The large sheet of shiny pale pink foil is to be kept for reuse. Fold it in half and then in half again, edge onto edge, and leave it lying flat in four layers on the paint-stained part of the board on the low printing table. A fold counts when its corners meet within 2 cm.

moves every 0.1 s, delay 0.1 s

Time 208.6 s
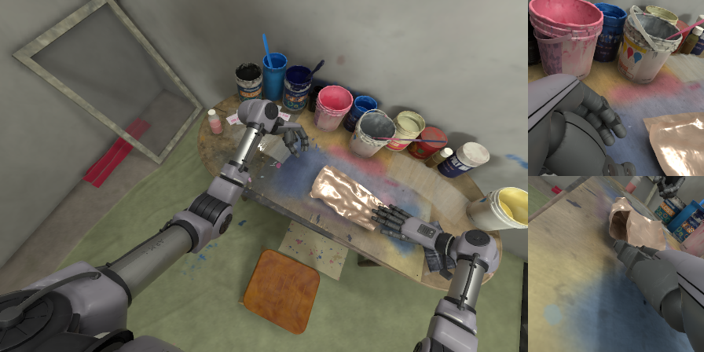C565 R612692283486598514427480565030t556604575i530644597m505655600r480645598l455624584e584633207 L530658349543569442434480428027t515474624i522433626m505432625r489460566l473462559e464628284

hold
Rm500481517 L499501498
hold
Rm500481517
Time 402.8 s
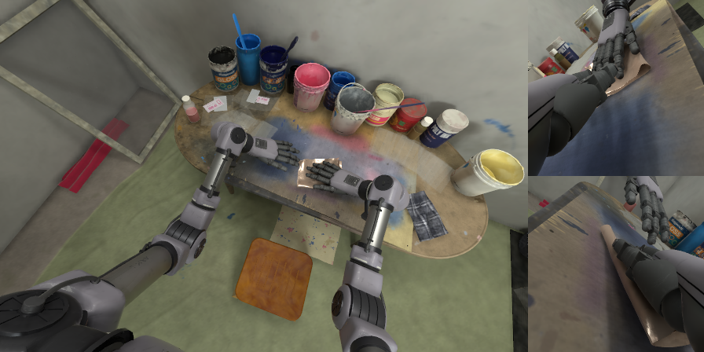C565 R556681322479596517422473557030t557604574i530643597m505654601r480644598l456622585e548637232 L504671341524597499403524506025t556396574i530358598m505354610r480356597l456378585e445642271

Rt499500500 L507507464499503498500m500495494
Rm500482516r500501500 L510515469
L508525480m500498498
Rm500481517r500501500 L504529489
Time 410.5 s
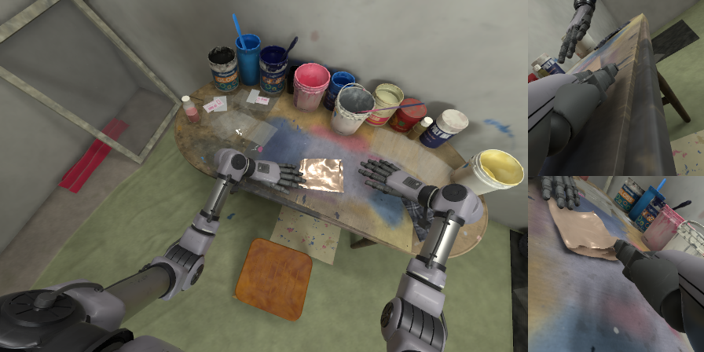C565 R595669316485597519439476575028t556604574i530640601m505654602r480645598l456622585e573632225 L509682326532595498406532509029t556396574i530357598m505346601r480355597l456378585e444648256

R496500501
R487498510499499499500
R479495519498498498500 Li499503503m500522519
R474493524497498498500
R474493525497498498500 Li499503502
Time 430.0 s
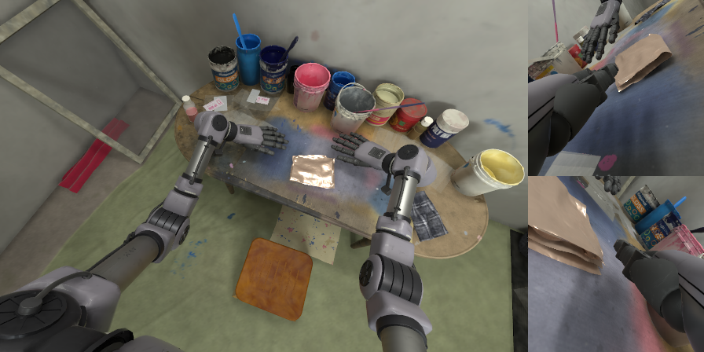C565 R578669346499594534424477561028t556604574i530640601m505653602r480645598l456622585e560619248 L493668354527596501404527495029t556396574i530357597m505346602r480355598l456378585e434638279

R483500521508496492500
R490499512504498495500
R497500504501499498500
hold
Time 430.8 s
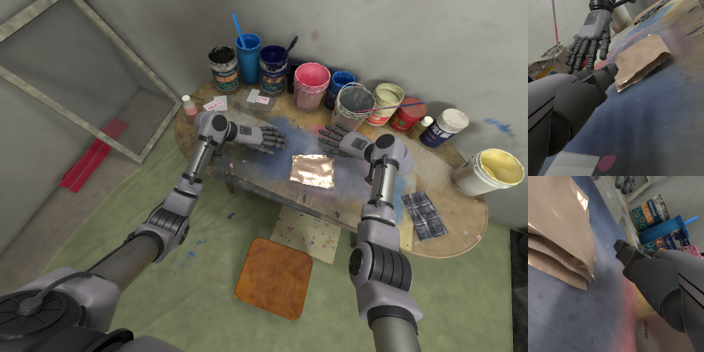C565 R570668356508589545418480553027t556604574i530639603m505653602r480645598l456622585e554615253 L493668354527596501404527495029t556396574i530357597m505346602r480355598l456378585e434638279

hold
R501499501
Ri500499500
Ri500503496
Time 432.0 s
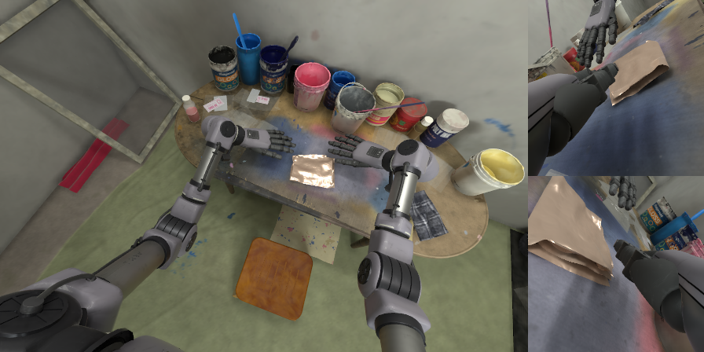C565 R578666339497597526418483555029t556604574i530641600m505653602r480645598l456622585e560619248 L501668349527596502404527494029t556396574i530357597m505346602r480355598l456378585e440641275

R512503468488497504500i500500499 L529500480500500501500
R506513475492496502500 L535501476500500501500
R502523483495496500500i500503496 L538505474500500501500
R499529492497497499500 L533506478500500501500
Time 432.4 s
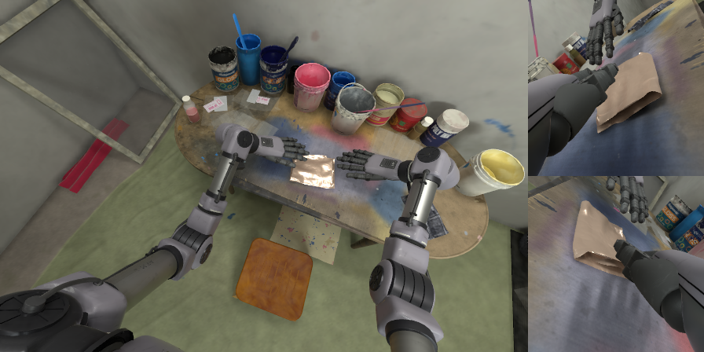C565 R582668325490599508417487554028t556604574i530640601m505653602r480645598l456622585e566620244 L512668341525597502403525494029t556396574i530357597m505346602r480355598l456378585e452643267

R498528498 L519506488
R498521501 L507504497
R499512501 L501502500
hold
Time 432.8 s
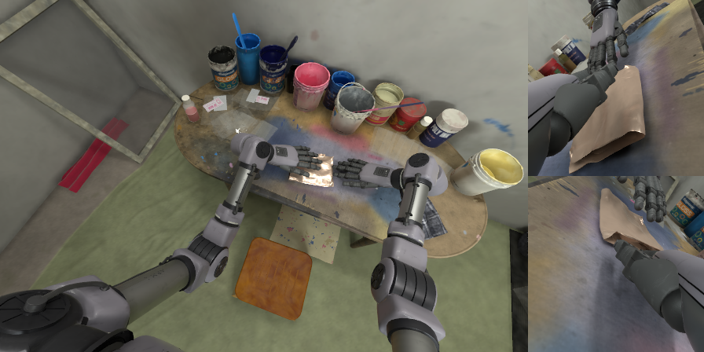C565 R582678323490599506416488552031t556604574i530643598m505657598r480645597l456622585e566619245 L522671335525597502403525494029t556396574i530357597m505346602r480355598l456378585e460643261

Ri500500499m500496505
Ri500500499m500495506
Ri500500499
Ri500500499m500494507r500499502
Ri500500498m500493508 L498500499
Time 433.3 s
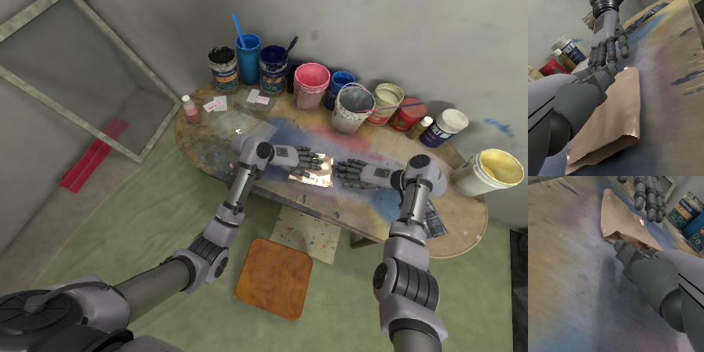C565 R582679323488599507416486552031t556604574i530644597m505657597r480645596l456622585e567619245 L522671335525597502403525494029t556396574i530357597m505346602r480355598l456378585e461643261

Ri500500498m500492509r500498502
Ri500500498r500497503
Ri500500497m500492509
Ri500501496m500491510r500498501
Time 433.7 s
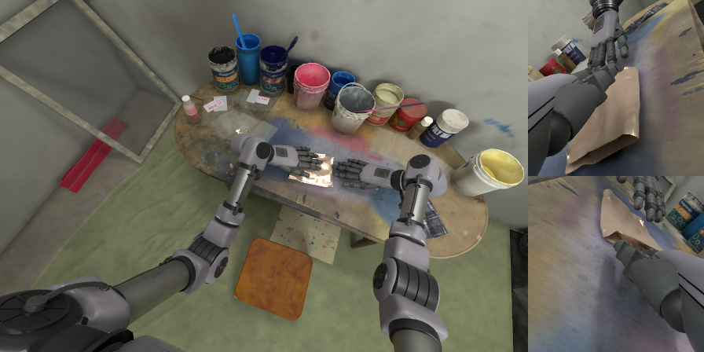C565 R582679323488599508416486552031t556604574i530643597m505656598r480645597l456622585e567619245 L522671335525597502403525494029t556396574i530357597m505346602r480355598l456378585e460643261

Ri500500497
hold
Ri500501500m500490511r500499501
R499502498i500501501m500489512r500500501 L499504500
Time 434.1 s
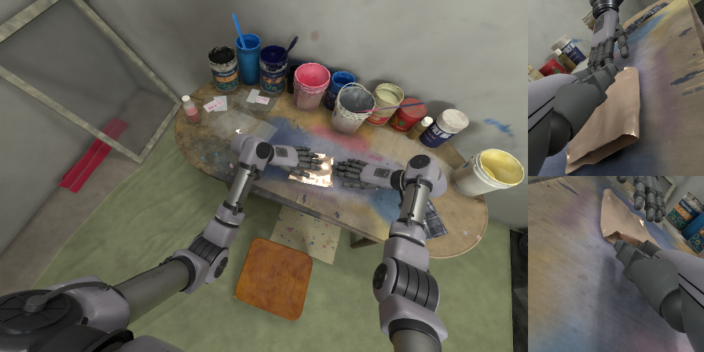C565 R582679323488599508416486552031t556604574i530644594m505656598r480644597l456622585e567619245 L522671335525597502403525494029t556396574i530357597m505346602r480355598l456378585e460643261

R498493499 L499515500
R497485500i500498503m500488512r500499502 L499525499
R498482500498500497500m500491509r500500501 L499526498
R499484500m500494506 L500520499
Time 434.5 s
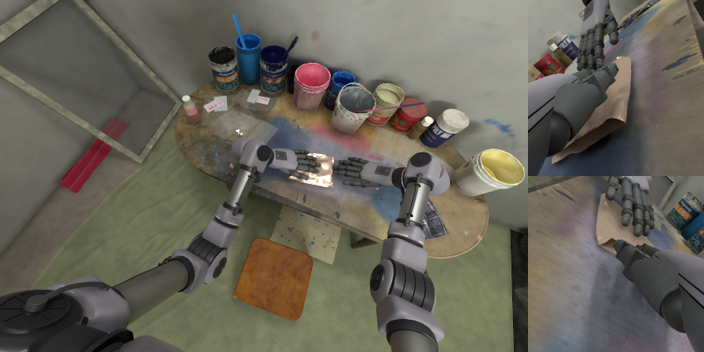C565 R582675323490599506416488552026t556604574i530644596m505646609r480644598l456622585e566620244 L521678335524597502403524494029t556396574i530357597m505346602r480355598l456378585e460643260

R499491501m500505495r500500499 L501510500
R500497501m500509491r500501498 L500504500
Lm500503503
Rr500502497 Li500501502
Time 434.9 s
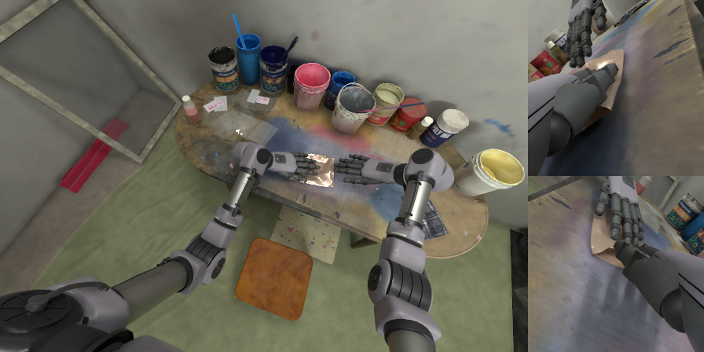C565 R581671324491599505415490552028t556604574i530643596m505651605r480643600l456622585e565620244 L522681335526597502404526494031t556396574i530356596m505344599r480355597l456378585e459644260

Lm500504504
hold
Li500502502m500504505r500501501
R498507500r500503497 Lm500505505
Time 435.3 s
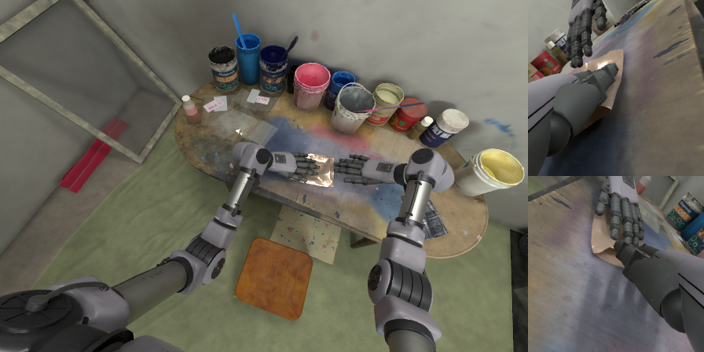C565 R581671324491599505415490552029t556604574i530643596m505653602r480642601l456622585e565620244 L522681335526597502404526494031t556396574i530356596m505345599r480355597l456378585e458644260

R496517501 Lm500505506r500501501
R496522501r500503497 Lm500505506
R498519500r500502497 Li500502502m500505506
R499512499
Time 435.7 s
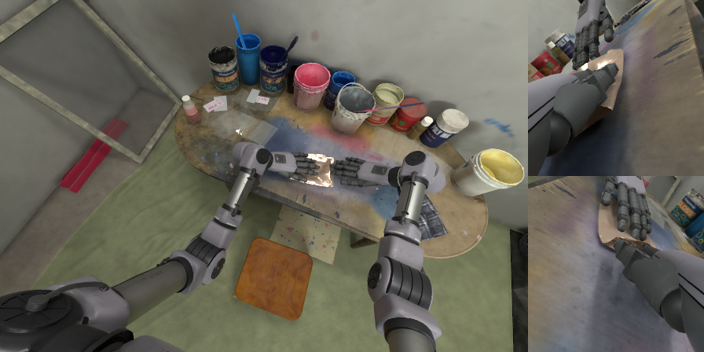C565 R580677324491599506415489552031t556604574i530643596m505656599r480645597l456622585e564620245 L522681335526597502404526494030t556396574i530357597m505345600r480356597l456378585e458644260

R499509498m500496505r500500499 Lm500506506
Ri500499502m500495507
Ri500498503m500494508r500499500 Lm500505506
Rm500493509r500500499
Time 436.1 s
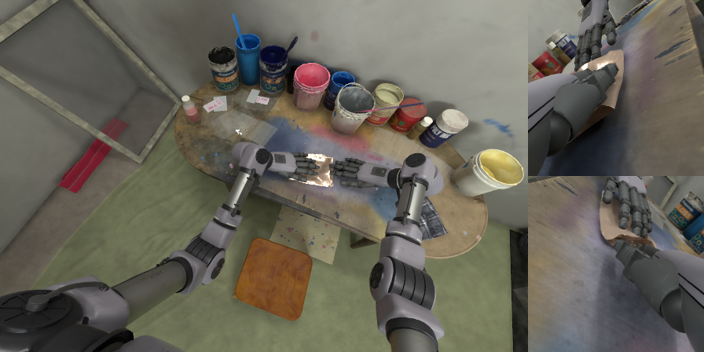C565 R580679324489599508415487552032t556604574i531645595m505658597r480645597l456622585e565619245 L522681335526596502404527494029t556396574i530357597m505346601r480356598l456378585e458644260

Ri500497503r500500499 Lm500506507
Ri500497503m500492509
Ri500497503 Li500501501
Ri500497504m500491510r500500498 L499503499
Rm500490510r500500498 L500503501
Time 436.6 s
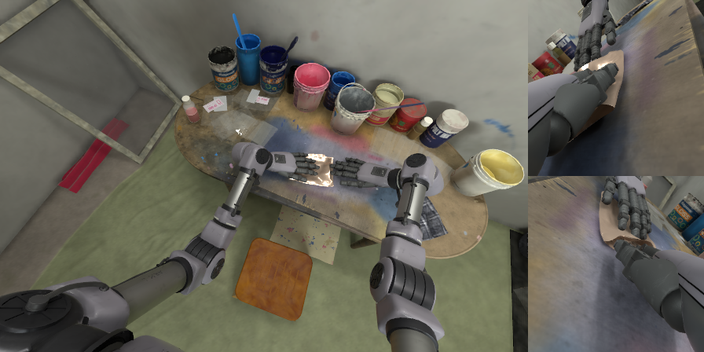C565 R580679325488599508415486551031t556604574i530644596m505656598r480644598l456622585e565619245 L522681335527596502404527494030t556396574i530357597m505346601r480356598l456378585e458644260

Rm500489511r500501496 L500503503m500507507
Rm500489511r500502495 L501503504499500503500i500500501
Rm500489512r500503494 L501503504
Rm500488513r500501500 L502503505
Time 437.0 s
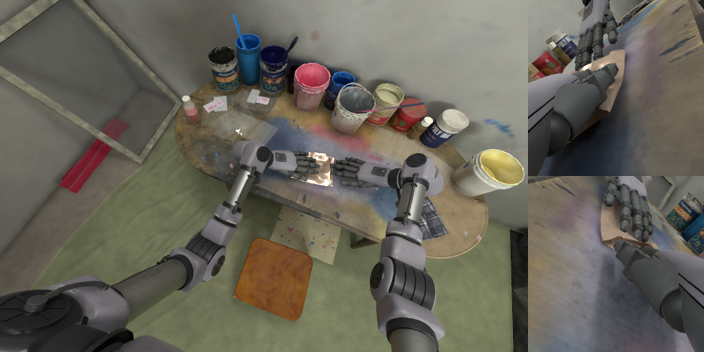C565 R580678325488599508416486552031t556604574i530644596m505656599r480645595l456622585e565619245 L522681336527596502404527495030t556396574i530357597m505346601r480356598l456378585e458643261

Ri500497504 L501504505i500500499m500507508
Rm500487514r500498504 L500504504i500499498
Ri499496504r500498503 Li500499499
Ri500498501m500486514 L499503499i500501501
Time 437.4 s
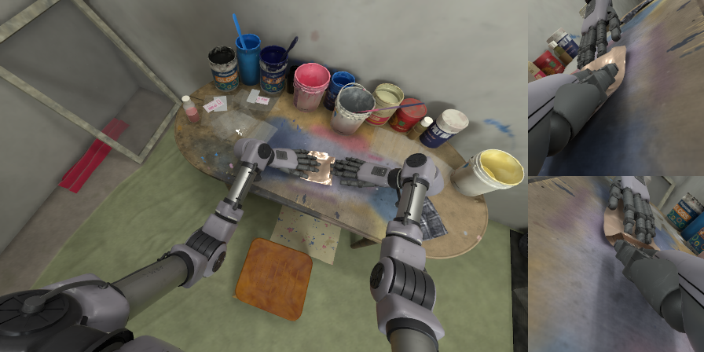C565 R580678325488599508416486552031t556604574i530644597m505655599r480646596l456622585e565619245 L523681338527596502404527495030t556396574i530356596m505346601r480356598l456378585e459642264

Rm500486514
Ri500497502
Rm500485515r500500499
L499502499
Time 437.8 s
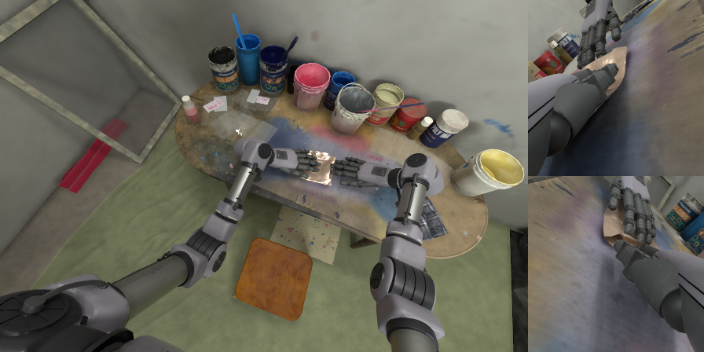C565 R580678325488599508416485552030t556604574i530642597m505655600r480645598l456622585e565619245 L523681338527596502404527495030t556396574i530357597m505346602r480356598l456378585e459642264

Ri500498503m500484515r500500499 L499494499
Rm500484515 L499485498
Rm500484516 L498478496499502502500r500499500
Ri500499502m500484516 L498477492500505501500m500500499
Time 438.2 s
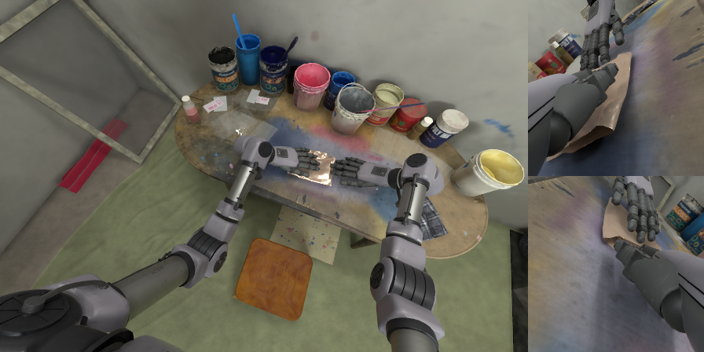C565 R580678325488599509416485552029t556604574i530642598m505655600r480645597l456622585e565619245 L523676338525597502403525495026t556396574i530357597m505352608r480356598l456378585e460642264

Ri500499501 L498484489500507501500m500495495
L498493488500507501500m500494494r500500499
Ri500499501m500483516 L498498492499505500500m500495495r500501500
Lr500500499
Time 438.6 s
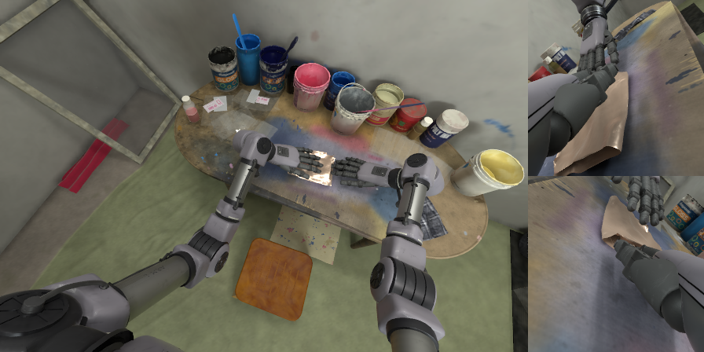C565 R580678325488599509416485552030t556604574i530642598m505655601r480645597l456622585e565619245 L522671334524597500403524504029t556396574i530357597m505348604r480355598l456378585e461641264

Ri500500501m500482516
hold
hold
Ri500501498 Lr500500501
